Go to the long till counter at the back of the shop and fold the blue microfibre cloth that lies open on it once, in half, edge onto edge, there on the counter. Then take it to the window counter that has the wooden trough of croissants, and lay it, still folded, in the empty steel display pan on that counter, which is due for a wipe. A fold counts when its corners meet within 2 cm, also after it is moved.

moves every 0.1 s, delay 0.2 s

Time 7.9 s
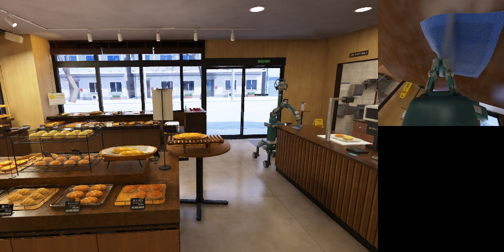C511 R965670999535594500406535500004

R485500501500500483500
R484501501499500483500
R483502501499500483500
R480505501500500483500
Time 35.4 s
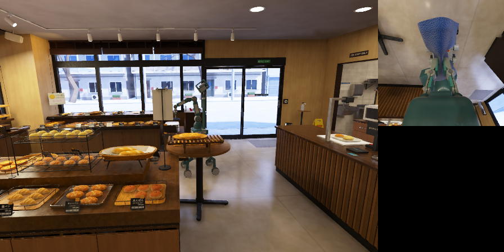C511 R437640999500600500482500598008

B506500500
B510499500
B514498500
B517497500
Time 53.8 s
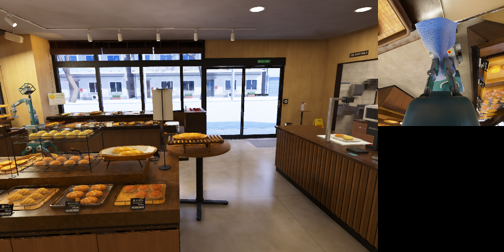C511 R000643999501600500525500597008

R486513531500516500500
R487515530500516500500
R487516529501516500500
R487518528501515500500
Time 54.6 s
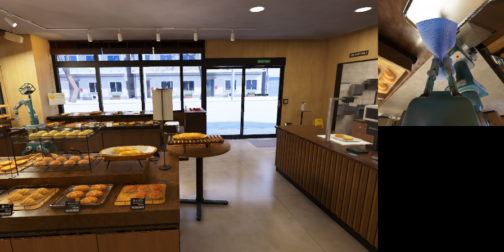C511 R000658999500600499567500575007

R492524519501514501500
R493524518501514501500
R493525516500514500500
R493525514500513500500
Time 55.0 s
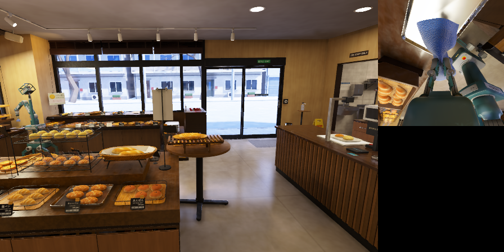C511 R000668999500600500581500559007

R494525514500513501500
R495525513500513501500
R495525511500513500500
R496525510500512500500
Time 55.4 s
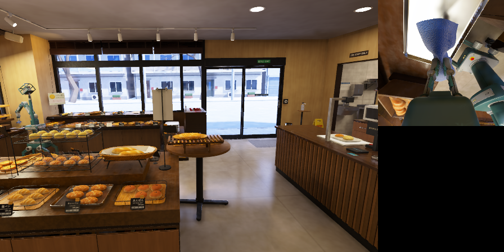C511 R000680999500600500591500541007

R497525509500512500500
R497525508500512501500
R497524507500511501500
R497523507500511500500
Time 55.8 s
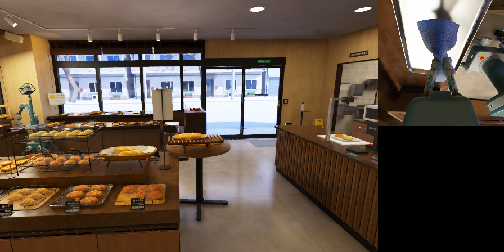C511 R000692999501600499597500524007

R498523506501511500500
R498523506501511500500
R498520503500507501500
R499518501
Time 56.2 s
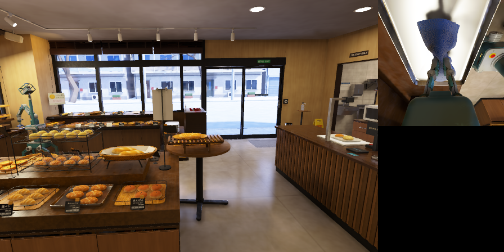C511 R000703999500600500600500508007

R499515500
R498514499500500500500
R497513499
R497511499
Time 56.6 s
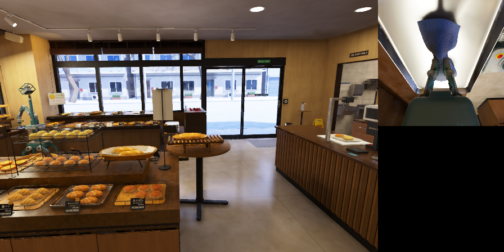C511 R000712999500600500600500503007

R497510499
R496508500
R498504500
R500501499
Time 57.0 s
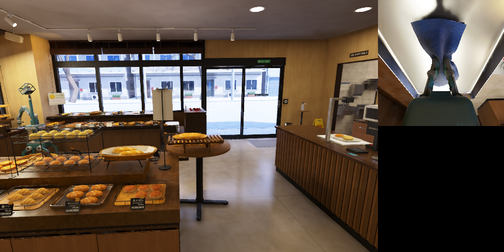C511 R000717999500600500600500504007

hold
hold
R501501499500500500508
hold
hold
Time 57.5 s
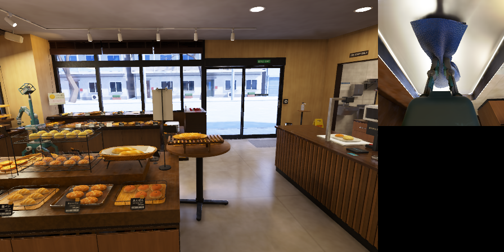C511 R000717999500600500600500504007

hold
R501500500500500500515
hold
hold
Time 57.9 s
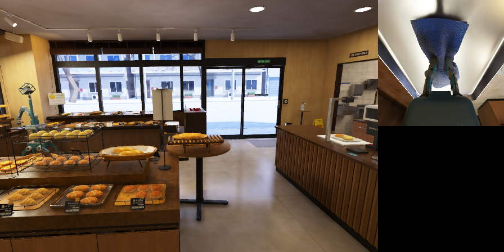C511 R000718999500600500600500504017

hold
R502500499500500500515
hold
hold
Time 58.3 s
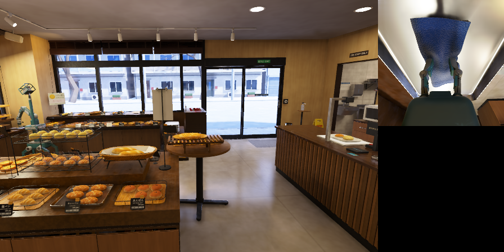C511 R000718999500600500600500504032

hold
R501495500500500500504
R501480500
R502463499500500501504
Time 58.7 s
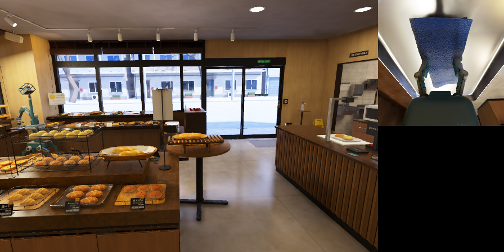C511 R000718999500600500600500504047

R504457498
R506460497500500500503
R507464497
R507467497
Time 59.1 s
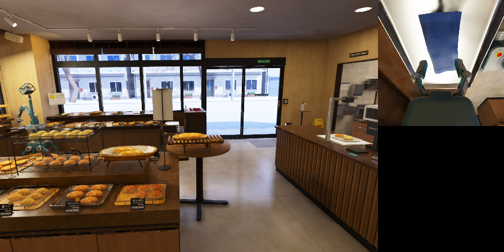C511 R000704999499600500600501504055

R507470497
R508474497500500500504
R507477497
R507481497
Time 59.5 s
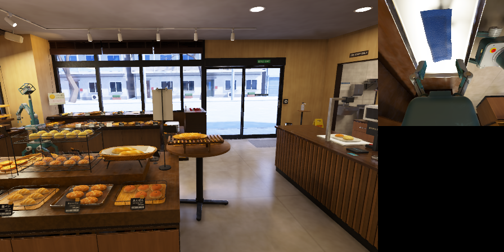C511 R000690999500600500600500504058

R504488498
hold
hold
hold
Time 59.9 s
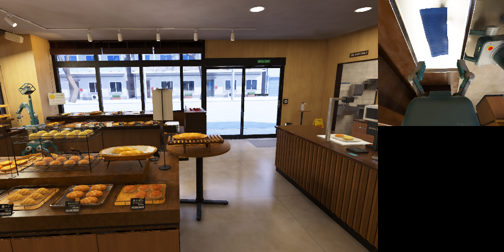C511 R000684999500600500600500504060

hold
hold
hold
hold
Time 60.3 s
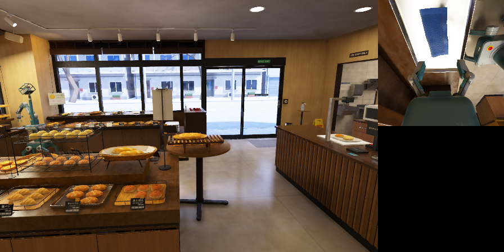C511 R000684999500600500600500504060

hold
hold
hold
hold
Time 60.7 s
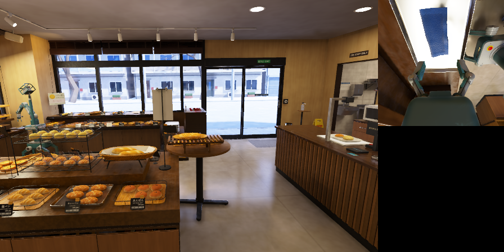C511 R000684999500600500600500504060

done
